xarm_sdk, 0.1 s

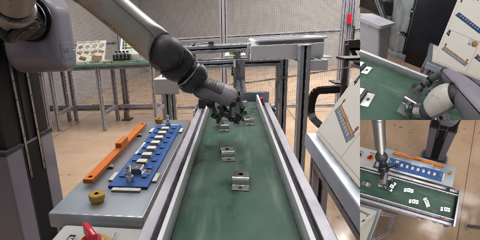R 604 -248 957, 10 45 -89, 97 -22 0, 15, tips 13 19 104, 13 58 105, 5 37 57, -8 34 51. Base. Camera 609 -908 1138, -16 95 -26, 99 15 -5
arm.set_servo_cartesian([604.2, -247.9, 956.7, 180.0, -27.7, 77.0])
arm.set_gripper_position(163)
arm.move_thumb(12.6, 19.4, 104.1)
arm.move_index(12.8, 58.2, 104.9)
arm.move_middle(5.5, 36.7, 56.5)
arm.move_ring(-8.2, 34.2, 50.9)
base.move(0.0, 0.0, 0.0)

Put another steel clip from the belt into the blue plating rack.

arm.set_servo_cartesian([545.8, -250.5, 961.8, 180.0, -27.7, 80.5])
arm.set_gripper_position(0)
arm.move_thumb(13.6, 27.4, 103.1)
arm.move_index(12.8, 52.2, 103.9)
arm.move_middle(5.5, 36.7, 55.0)
arm.move_ring(-8.2, 35.2, 48.9)
base.move(0.1, -0.2, 0.0)
